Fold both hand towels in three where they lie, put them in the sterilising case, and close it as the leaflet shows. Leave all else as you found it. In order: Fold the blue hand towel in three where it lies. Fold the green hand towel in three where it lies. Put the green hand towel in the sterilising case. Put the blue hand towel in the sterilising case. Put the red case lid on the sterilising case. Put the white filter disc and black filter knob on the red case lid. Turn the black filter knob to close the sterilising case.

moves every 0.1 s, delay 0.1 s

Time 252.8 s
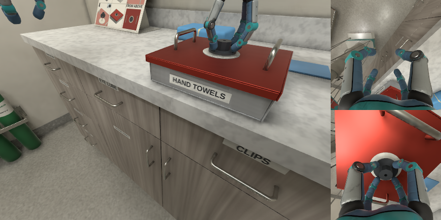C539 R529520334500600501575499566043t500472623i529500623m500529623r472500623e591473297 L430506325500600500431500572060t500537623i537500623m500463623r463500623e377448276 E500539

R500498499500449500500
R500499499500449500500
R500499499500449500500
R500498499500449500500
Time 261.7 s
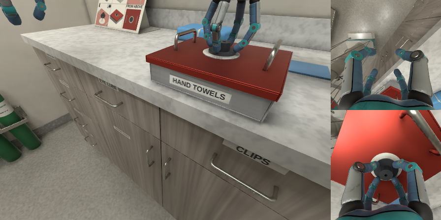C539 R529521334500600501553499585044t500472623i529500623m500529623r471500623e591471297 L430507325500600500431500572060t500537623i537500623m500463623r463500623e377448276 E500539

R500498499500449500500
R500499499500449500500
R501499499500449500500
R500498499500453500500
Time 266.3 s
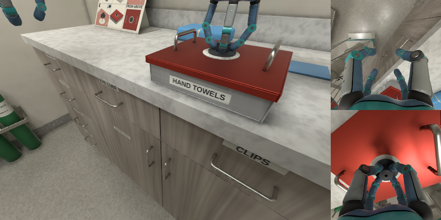C539 R529521334501600500442500418023t500482623i518500623m500519623r482500623e590475297 L430507325500600499431500572060t500537623i537500623m500463623r463500623e377448276 E500539

R500498499500548500500
R500497499500548500500
R500497499500547500500e500506499
R500498499500537501500
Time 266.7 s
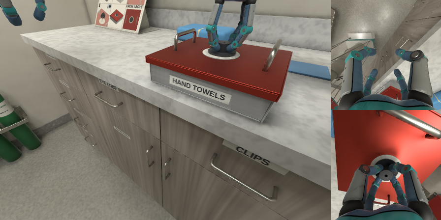C539 R529521335500600499403500475023t500482623i518500623m500519623r482500623e590477297 L430507325500600499431500572060t500537623i537500623m500463623r463500623e377448276 E500539

R500498499500518500500
hold
hold
Rt500513494i482500491m501482491r517500492
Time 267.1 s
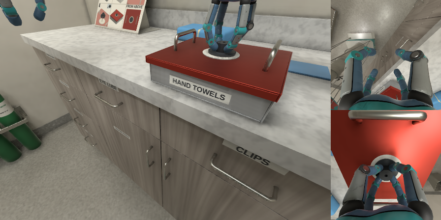C539 R529521335500600499401500483025t500481624i519500623m500520624r481500623e590477297 L430507325500600499431500572060t500537623i537500623m500463623r463500623e377448276 E500539

Rt500504499i494500498m500493498r506500498
Rt500499500i501500500m500501500r499500500
Rt500498500i502500500m500502500r498500500
Rt500497499i503500499m500503499r497500499
Rt500496499i504500499m500504499r496500499
Rt500491500i508500500m500508500r491500500
Rt500493500m500507500r493500500
hold
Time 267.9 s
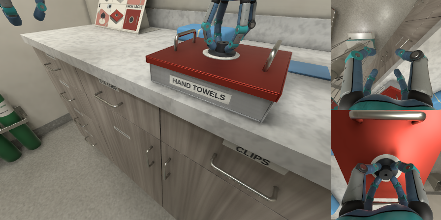C539 R529521335500600499401500483041t500473623i527500623m500527623r473500623e590477297 L430507325500600500431500572060t500537623i537500623m500463623r463500623e377448276 E500539

Ri502500500m500502500r498500500
hold
hold
R500499499500479500500 L502498499t500491500i491500500m500509500r508500500
R500499499500457500500 L505498500500500499500t500488500i488500500m500512500r512500500
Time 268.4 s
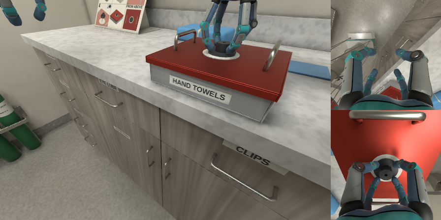C539 R529521335500600499402500479044t500472623i528500623m500529623r472500623e590477297 L430507325500600499431500572059t500536623i537500623m500463623r463500623e377448276 E500539

R500498499500449500500 L508498500500500498500t500488500i488500500m500512500r512500500
R500497499500449500500 L512498500500500497500t500487500i487500500m500513500r512500500
R500497499500449500500 L517498500501500496500t500488500i487500500m500513500r512500500
R500498499500449500500 L520499500501500495500i488500500m500512500r512500500
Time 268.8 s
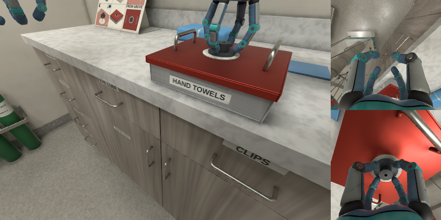C539 R529521335501600500443500418044t500472623i528500623m500529623r472500623e590475297 L434507326503600500431503572030t500521623i523500624m500477624r476500623e379449278 E500539

R501499499500449500500 L522499500500500494500t500494500i494500500m500506500r505500500
R500499499500449500500 L525499501500500494500i495500500m500505500r506500500
R500498499500449500500 L528500501501500494500t500496498i494500497m500506497r505500497
R500498499500449500500 L530500502501500493500t500499500i498500500m500502500r503500500
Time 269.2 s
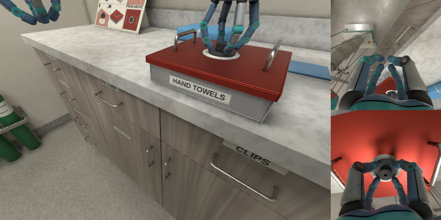C539 R529521335501600500517500401044t500472623i528500623m500529623r472500623e591474297 L445507326512599500431508572014t500513623i514500624m500486624r485500623e382450282 E500539

R500499499500449500500 L530500502501500492500i499500500
R500499499500449500500 L531501502501500492500i501500501m500499501
R500498499500449500500 L532503502501500492500
R500498499500449500500 L533503502501500492500
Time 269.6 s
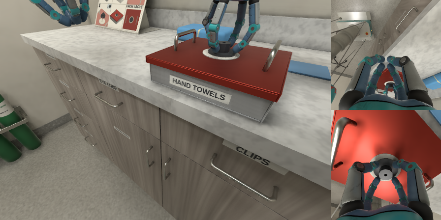C539 R529521335501600501581500441044t500472623i528500623m500529623r472500623e591473297 L458508328523597501433515572011t500513623i512500623m500488624r487500623e388453286 E500539

R500499499500449500500 L532505502500500492500
R500499499500449500500 L531506502500500492500
R500498499500449500500 L531507502501500493500
R500498499500449500500 L530508502501500493500
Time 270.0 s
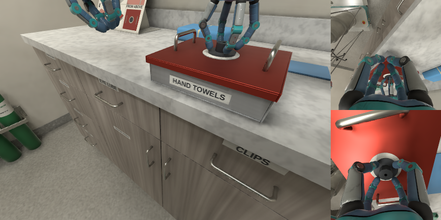C539 R529521334500600501599499514044t500472623i528500623m500529623r472500623e591472297 L473511329535594502435523572011t500513623i512500623m500488624r487500623e394458291 E500539

R500498499500449500500 L528508502501500493500
R500499499500449500500 L527508502501500493500
R500499499500449500500 L524508501501500494500
R501499499500449500500 L521508501501500495500
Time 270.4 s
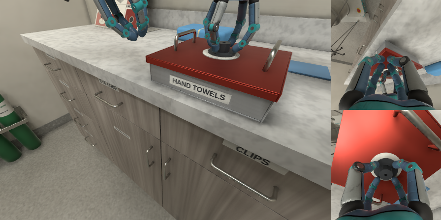C539 R529521334500600501561499580044t500472623i528500623m500529623r472500623e591471297 L485515331544590503438528573011t500513623i512500623m500488624r487500623e400463294 E500539

R500498499500449499500 L517507500501500496500
R500498499500449499500 L514506500500500497500
R499498499500449500500 L509504500500500498500
R500499499500453500500 L506502500500500498500
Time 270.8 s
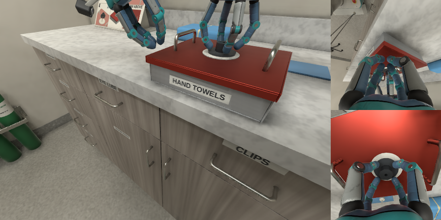C539 R529521334500600501488499599044t500472623i528500623m500529623r472500623e591470297 L493519331548587503439531573011t500513623i512500623m500488624r487500623e404467295 E500539

R500499499500471500500
R500498499500490500500
hold
R500498499500500500500
